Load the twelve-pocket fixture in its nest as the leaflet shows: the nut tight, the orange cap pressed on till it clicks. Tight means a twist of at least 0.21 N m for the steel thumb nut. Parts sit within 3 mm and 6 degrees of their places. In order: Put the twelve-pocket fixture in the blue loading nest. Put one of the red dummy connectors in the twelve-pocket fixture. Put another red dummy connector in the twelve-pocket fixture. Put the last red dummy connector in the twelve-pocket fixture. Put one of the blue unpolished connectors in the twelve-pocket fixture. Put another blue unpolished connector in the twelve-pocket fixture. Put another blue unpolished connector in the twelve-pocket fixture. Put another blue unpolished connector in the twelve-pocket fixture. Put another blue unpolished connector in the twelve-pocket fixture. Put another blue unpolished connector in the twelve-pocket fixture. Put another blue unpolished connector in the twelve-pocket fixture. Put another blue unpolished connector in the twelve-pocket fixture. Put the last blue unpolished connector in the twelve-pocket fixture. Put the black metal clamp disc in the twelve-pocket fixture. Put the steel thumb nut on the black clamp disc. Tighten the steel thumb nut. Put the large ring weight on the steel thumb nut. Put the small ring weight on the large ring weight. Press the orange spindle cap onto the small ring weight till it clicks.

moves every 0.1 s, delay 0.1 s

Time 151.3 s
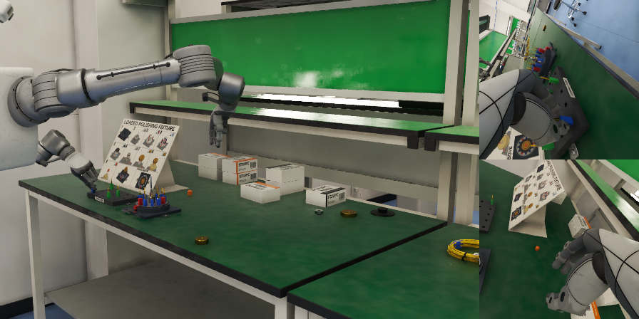C510 R480564720491600498475499597040t514523634i526579635m507579635r489543571e471499611 L359615762541587528432508573000t517460633i518438635m507452572r489455563e249526762

L499495499t505461479m500500497r500499498
L500491499t505461478m500499497
L500488497t505461478r500498499
L501485491t505461478
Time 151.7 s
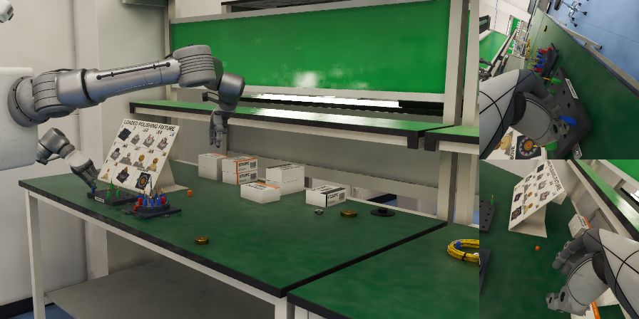C510 R480564720491600498475499597040t514523634i526579635m507579635r489543571e471499611 L359613761541587528432508573000t517460633i518438635m507452569r489454561e249525762

L504485484t505461478
L509486475500496500500t505461478i508539476
L514489467500491500500t505461479
L519491463500486500500t505461479
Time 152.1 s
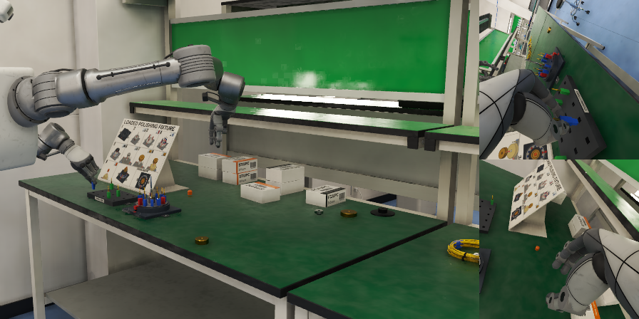C510 R480564720491600498475499597040t514523634i526579635m507579635r489543571e471499611 L362607753540587530429508570000t517460633i518438635m507451568r489453560e250520763

L524492462500482500500t505461479
L527493462500480500500t505461479
L530494461500480500500t505461479e547518505
L532495462501481500500t505461479e557521502
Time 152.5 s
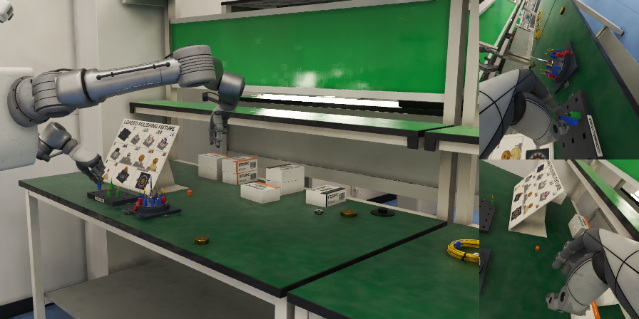C510 R480564720491600498475499597040t514523634i526579635m507579635r489543571e471499611 L372604738530587539413508549000t517460633i518438635m507451568r489453560e260525764

L533495464501480499500t505461479e562522498
L534496465501480499500t505461479
L535497466501480500500t505461479
L536498467501480500500t505461479e571523480
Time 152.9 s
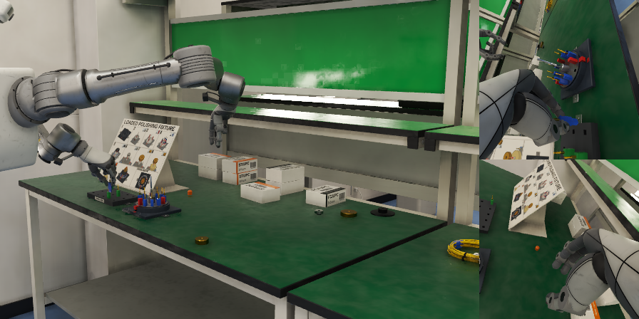C510 R481564720491600498475499597040t514523634i526579635m507579635r489543571e471499611 L385603726520587545404508526000t517460633i518438635m507451568r489453560e286534764

L537498468501480499500t505461479e570521474
L537499472501480499500t505461479e564519470
L537500477501481500500t505461479
L533502482501484500500t505461479
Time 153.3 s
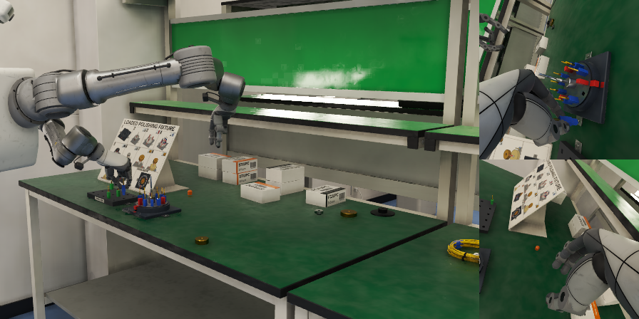C510 R481564720491600498475499597040t514523634i526579635m507579635r489543571e471499611 L401603712504587549400508494000t517460633i518438635m507451568r489453560e314543754

L528504487500488500500t505461479
L521506492500493499500t505461479
L514507496t505461479
L507505498t505461479
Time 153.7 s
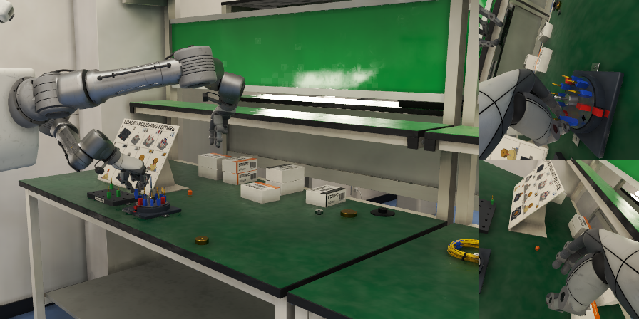C510 R481564720491600498475499597040t514523634i526579635m507579635r489543571e471499611 L412605708496587549403507479000t517460633i518438635m507451568r489453560e329548742

Lt505461479
Lt505461479
Lt505461479
Lt505462479
L499503500t505462479e501498500
